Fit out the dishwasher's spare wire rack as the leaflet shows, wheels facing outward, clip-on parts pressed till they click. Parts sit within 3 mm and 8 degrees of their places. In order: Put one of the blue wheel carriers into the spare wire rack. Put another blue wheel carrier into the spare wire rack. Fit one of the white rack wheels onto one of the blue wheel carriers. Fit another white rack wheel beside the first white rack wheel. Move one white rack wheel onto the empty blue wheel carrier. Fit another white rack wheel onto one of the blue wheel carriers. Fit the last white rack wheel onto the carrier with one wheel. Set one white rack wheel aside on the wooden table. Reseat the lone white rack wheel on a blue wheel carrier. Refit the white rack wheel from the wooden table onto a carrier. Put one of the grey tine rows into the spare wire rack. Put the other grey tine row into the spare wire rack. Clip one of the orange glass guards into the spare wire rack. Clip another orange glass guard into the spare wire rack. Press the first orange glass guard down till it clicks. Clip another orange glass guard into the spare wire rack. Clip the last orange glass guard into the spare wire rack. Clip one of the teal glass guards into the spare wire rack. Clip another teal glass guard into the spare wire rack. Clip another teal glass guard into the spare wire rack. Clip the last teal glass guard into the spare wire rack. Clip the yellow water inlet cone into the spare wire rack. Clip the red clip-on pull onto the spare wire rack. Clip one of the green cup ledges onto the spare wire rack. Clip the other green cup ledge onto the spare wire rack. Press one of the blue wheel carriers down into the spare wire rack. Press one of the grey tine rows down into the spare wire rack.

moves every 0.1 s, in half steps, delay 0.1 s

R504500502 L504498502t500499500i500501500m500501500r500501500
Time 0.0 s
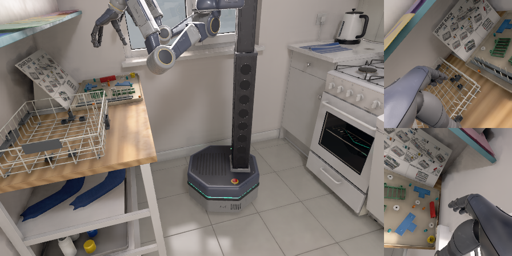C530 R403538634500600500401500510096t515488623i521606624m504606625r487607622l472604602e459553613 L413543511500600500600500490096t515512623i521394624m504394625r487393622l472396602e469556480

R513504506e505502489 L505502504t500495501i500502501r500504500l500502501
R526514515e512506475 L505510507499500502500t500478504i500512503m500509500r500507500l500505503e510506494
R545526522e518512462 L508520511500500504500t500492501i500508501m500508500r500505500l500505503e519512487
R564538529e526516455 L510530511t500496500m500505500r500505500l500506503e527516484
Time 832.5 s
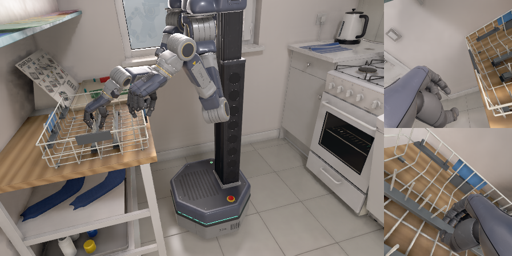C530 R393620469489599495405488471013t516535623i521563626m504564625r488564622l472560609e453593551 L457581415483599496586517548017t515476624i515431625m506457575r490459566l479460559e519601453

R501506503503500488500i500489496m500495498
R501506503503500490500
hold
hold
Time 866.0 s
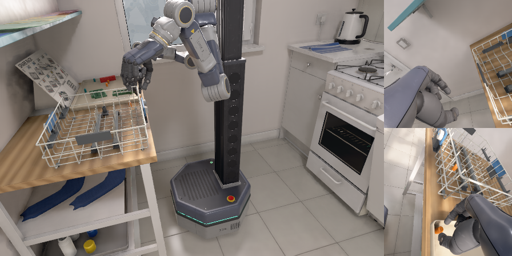C530 R421617555500600500475500403009t516529624i516563625m507543574r490540566l479539559e498584586 L457559415483599496586517548017t515476624i515431625m506457575r490459566l479460559e519578453

R502516501t500499501
R502512501
R502510501
R502508501
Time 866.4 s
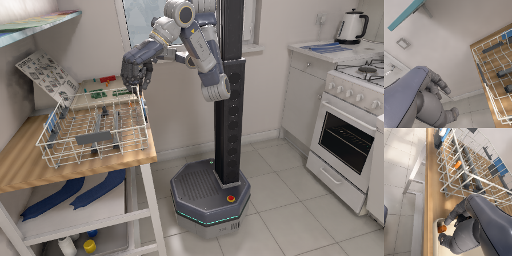C530 R421620555500600500475500403008t515529624i516561624m507544575r490540566l479539559e499583586 L457559416483599496586517548017t515476624i515431625m506457575r490459566l479460559e519578453

Ri499505502
Ri499505502
Ri499506502
R504502500t500502500i500501500
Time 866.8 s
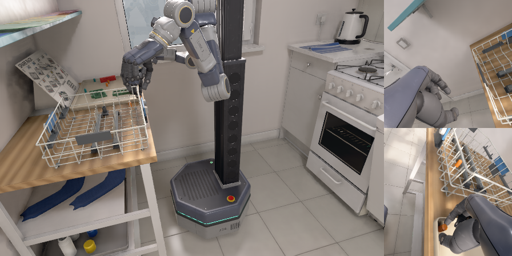C530 R421621555500600500475500403008t515530624i515563625m507544575r490540566l479539559e499583586 L457559416483599496586517548017t515476624i515431625m506457575r490459566l479460559e519578453

Rt501506499i501494499m500500498r500500498l500500499
R504502500t501508498i501492498m500500497r500500497l500500497
R504502500m500500497r500500497
Rt501505499i501495499m500500497r500500497l501500497
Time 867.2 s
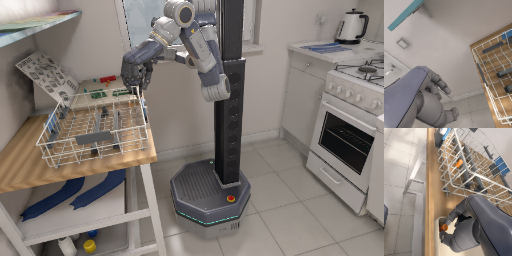C530 R421622555500600500475500403002t515534624i516559625m507544573r490540565l479539558e499583586 L457559416483599496586517548017t515476624i515431625m506457575r490459566l479460559e519578453

R504500502t500502500i500498500m500500497r500500497
Rm500500497l500501498
Rt501501500i500498499m500500497r500501498
Rt501503500i500496499
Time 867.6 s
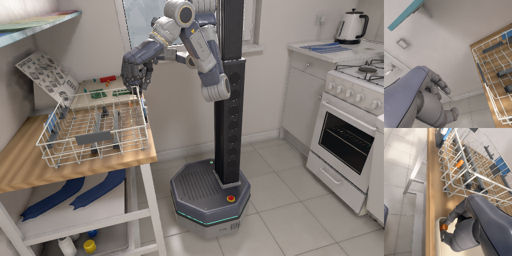C530 R422622555500600500475500403001t514535624i516559625m507544569r490540561l479539555e499583586 L457559415483599496586517548017t515476624i515431625m506457575r490459566l479460559e519578453

hold
hold
R501496503
R501488503
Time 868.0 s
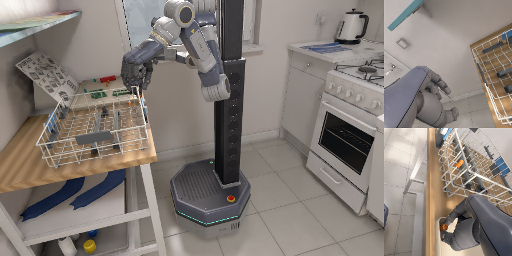C530 R422622555500600500475500403001t514535624i516559625m507544567r490541560l479540554e499583586 L457559415483599496586517548017t515476624i515431625m506457575r490459566l479460559e519578453

R502478501
R502468501t501504499i500496499m500500501l500500501
R500454500
R499448502
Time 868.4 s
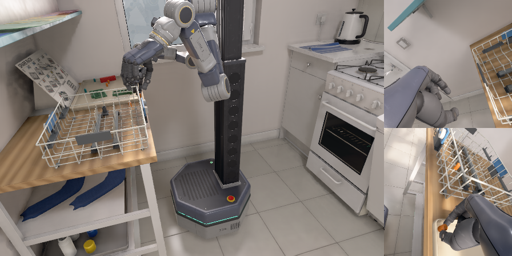C530 R422618555500600500475500403001t515535624i516558625m507544567r490541560l479540554e499583586 L457559416483599496586517548017t515476624i515431625m506457575r490459566l479460559e519578453

R499466502
hold
R502498501
hold
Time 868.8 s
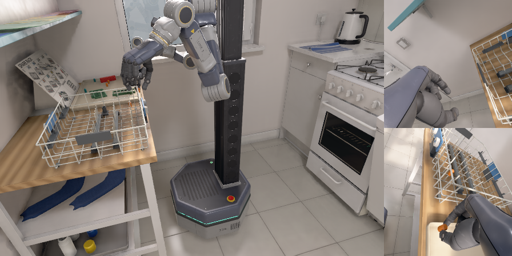C530 R421610555500600500475500403001t515535624i516558625m507544568r490541560l479540555e496584586 L457559415483599496586517548017t515476624i515431625m506457575r490459566l479460559e519578453

R501504503
R489522508
R481540513
R484544510
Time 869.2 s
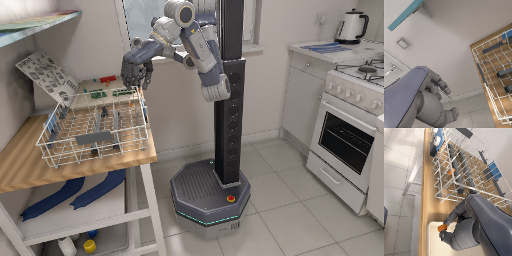C530 R420612555500600500475500403001t515535624i516558625m507544568r490541560l479540555e495584585 L457559415483599496586517548017t515476624i515431625m506457575r490459566l479460559e519578453

R496538505
R501526503
R504516502
hold
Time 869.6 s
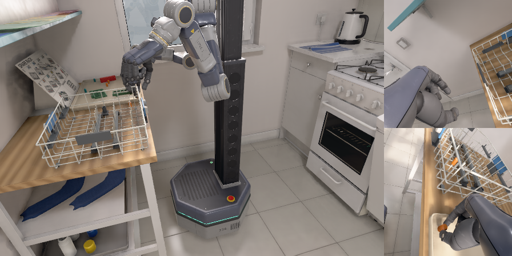C530 R418621556500600500475500403001t515535624i516558625m507544568r490541560l479540555e495584585 L457559416483599496586517548017t515476624i515431625m506457575r490459566l479460559e519578453

R502502501
hold
hold
hold
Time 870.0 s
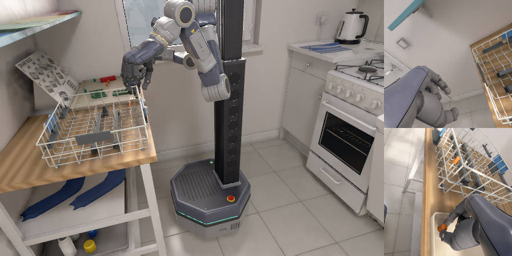C530 R418622556500600500475500403001t515535624i516558625m507544568r490541560l479540555e496584585 L457559415483599496586517548017t515476624i515431625m506457575r490459566l479460559e519578453

Rt500501500i500499500
Rt500499500i500501500
Rt500498500i500502500
Rt500496500i500503500
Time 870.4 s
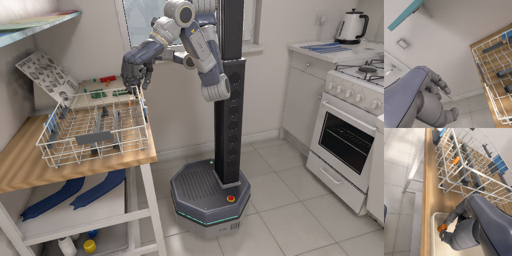C530 R418622556500600500475500403001t515535624i516559626m507544568r490541560l479540555e496584585 L457559415483599496586517548017t515476624i515431625m506457575r490459566l479460559e519578453

Rt500495500i499505500
Rm500500502r500500502l500500502
Rr500499503l500499502
Ri500501500m500500502r500498503l500499503
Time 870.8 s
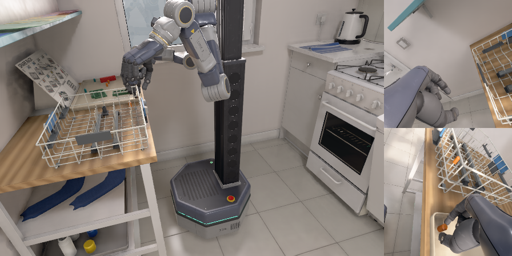C530 R418622556500600500475500403008t515530624i515563626m507544569r490541560l479540555e496584585 L457559415483599496586517548017t515476624i515431625m506457575r490459566l479460559e519578453

Rm500500502r500499503
Rm500500502r500500503l500500502
R504500500m500500502
R506500501m499500502l500500501
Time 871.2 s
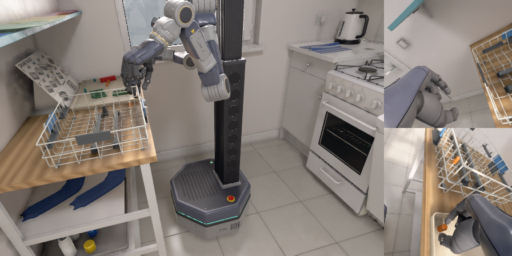C530 R418622556500600500475500403009t515529624i515564626m507544572r490540565l479539559e496584585 L457559415483599496586517548017t515476624i515431625m506457575r490459566l479460559e519578453

hold
Rm500500502
R502500501
Rm500500501
Rt500504500i500495500
R504500502t500505500
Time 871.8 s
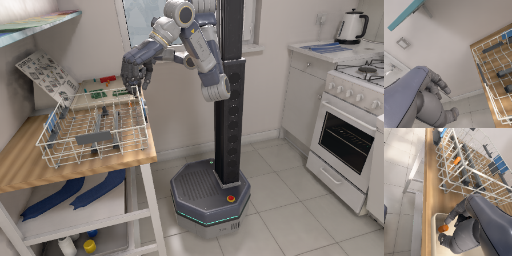C530 R419622556500600500475500403009t515529624i515564626m506544574r490540566l479539559e497584585 L457559415483599496586517548017t515476624i515431625m506457575r490459566l479460559e519578453

Rt500505500i501494500
Rt500505500i501494500
R502498501t500503500
Rt501504498i501495498m500500499
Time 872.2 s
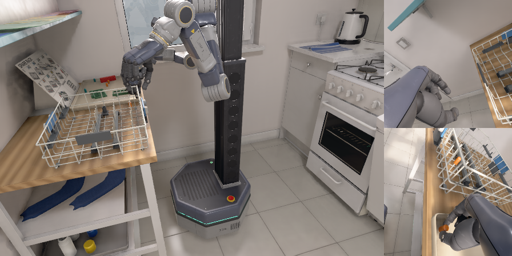C530 R419622556500600500475500403002t515534625i516559626m506544574r490540566l479539559e497584585 L457559415483599496586517548017t515476624i515431625m506457575r490459566l479460559e519578453

R502500501t501506497i501494497m500500497r500500497l500500498
Rt501508498i501493498l501500497
Rt501508498m500500497r500500497
R504496502m500500497r500500497l501501498
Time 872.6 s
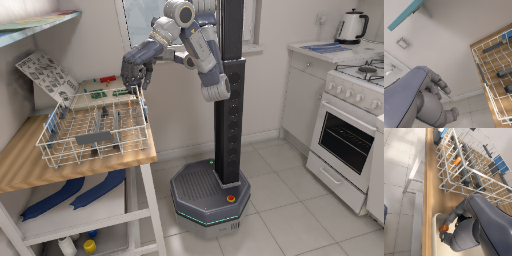C530 R419622556500600500475500403001t515535624i516558626m506544572r490540563l479539557e497584585 L457559415483599496586517548017t515476624i515431625m506457575r490459566l479460559e519578453

R504490502
R501478503t501506499i501494498m500500497r500501498l500501498
R501468503
R502456501m500500499
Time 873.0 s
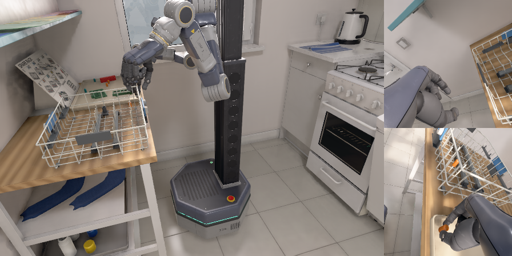C530 R419619556500600500475500403001t515535624i516557626m506544568r490541560l479540555e497584585 L457559415483599496586517548017t515476624i515431625m506457575r490459566l479460559e519578453

R502448501
R502466501
R501488503
hold
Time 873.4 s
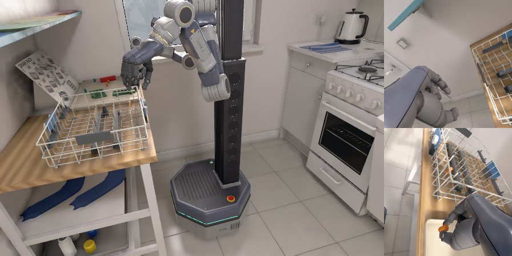C530 R420611556500600500475500403001t515535625i516558626m506544568r491541560l479540554e494584585 L457559415483599496586517548017t515476624i515431625m506457575r490459566l479460559e519578453

hold
R500484500
R499462497
R500438496
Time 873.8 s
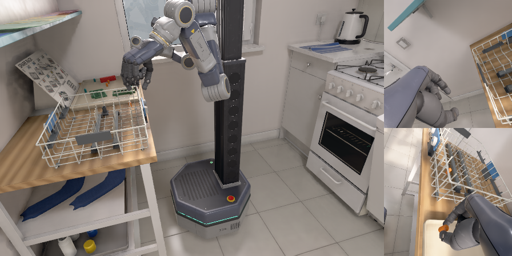C530 R419608556500600500475500403001t515535625i516558626m506544568r491541560l479540554e493584585 L457559416483599496586517548017t515476624i515431625m506457575r490459566l479460559e519578453

R500424491
R498428472500502500500
R496442454500506500500
R498452439500510500500
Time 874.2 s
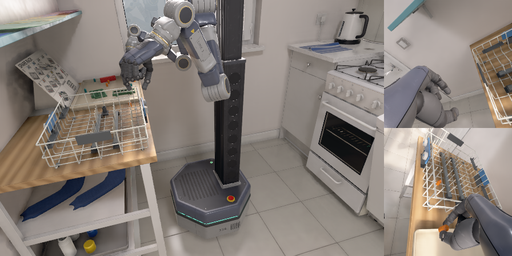C530 R418593551500600500474500404001t515535625i516557626m506544568r491541560l479540554e485585585 L457559416483599496586517548017t515476624i515431625m506457575r490459566l479460559e519578453

R499460433500512500500
R505478425500510500500t502506498l500500501
R512494419498510499500
R515502418498510499500
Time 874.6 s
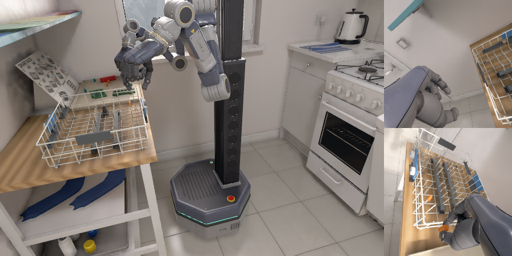C530 R419587535500600501466501406001t515535625i516558626m506544568r490541560l479540555e478585584 L457559415483599496586517548017t515476624i515431625m506457575r490459566l479460559e519578453

R514500420499510502500
R512498419499510502500
R512500419499510502500
R514500420497510501500
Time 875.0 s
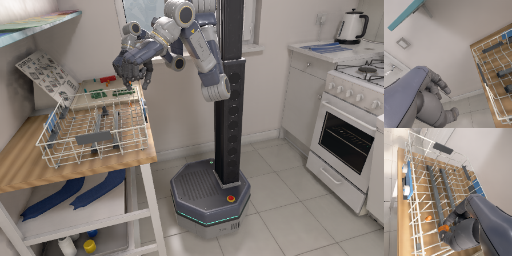C530 R421587517500600501459501409001t515535624i516557626m506544568r490541560l479540555e474585582 L457559415483599496586517548017t515476624i515431625m506457575r490459566l479460559e519578453

R516500421498510499500
R514500420500510500500t502507498l500500499
R513502422499510502500i500494498
R514508429497510501500
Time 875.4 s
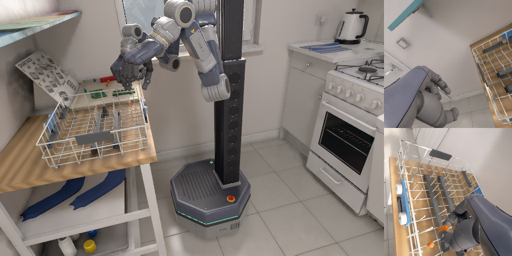C530 R424587499500600501452501412001t516535624i516558626m506544568r490541560l479540555e467583576 L457559415483599496586517548017t515476624i515431625m506457575r490459566l479460559e519578453

R513518442497508501500i501493498m500500499r499501499
R508544469
R504566495t501507498
R502564505m500500499l500500499
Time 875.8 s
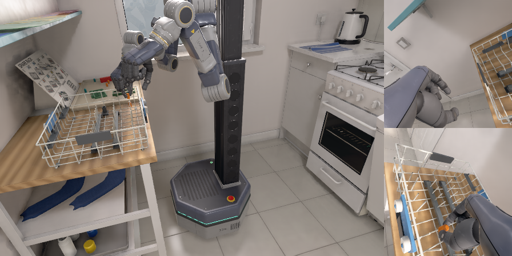C530 R426595488500600500448500415001t516535624i516557626m506544567r490542559l479541554e465582572 L457559415483599496586517548017t515476624i515431625m506457575r490459566l479460559e519578453

R500548504t500506499
R501536503500500500500i500494498l501500500
R501528503m500500501r500500501
R501516503
